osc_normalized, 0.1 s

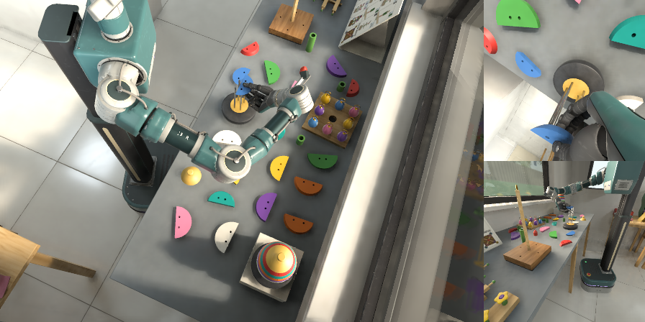R 398 69 970, -91 42 -1, 3 3 -100, 9, tips 16 35 124, 23 59 125, 6 58 125, -10 43 56, -22 42 51. Base. Camera 384 -652 2061, 1 38 -93, 100 6 4

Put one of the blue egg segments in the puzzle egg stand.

[0.001, 0.001, -0.010, -0.003, -0.010, 0.001, 1.00, 0.000, 0.000, 0.000, 0.000, 0.000, 0.000, 0.000, 0.000, 0.000, 0.000, 0.000, 0.000, 0.000, 0.000, 0.000, 0.000, 0.000, 0.000]
